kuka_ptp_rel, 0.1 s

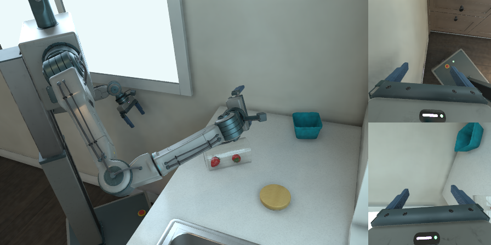R joints 13 55 91 118 -55 10, 630 -439 1156, 64 73 -22, 8 -35 -93, 110. L joints -31 3 125 18 -72 138, 308 198 811, 35 -26 -90, -67 -74 -5, 110. Torso joints 857. Camera 171 -1330 1798, 20 79 -57, 94 -33 -12

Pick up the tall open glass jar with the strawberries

R: PTP_REL {A1 0.72, A2 0.20, A3 1.80, A4 -6.51, A5 -3.55, A6 2.66}
